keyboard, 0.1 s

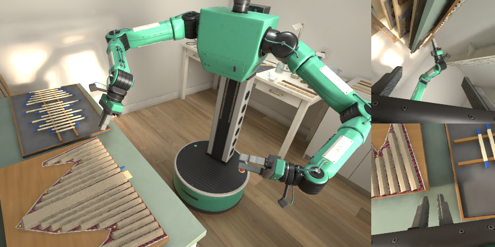R -302 545 723, -39 86 -32, -63 0 78, 16. L 231 501 513, -93 8 36, -27 -82 -50, 110. Base. Camera 628, 5 57 82, 100 -8 0

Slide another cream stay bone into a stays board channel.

R> a15 r1 w19
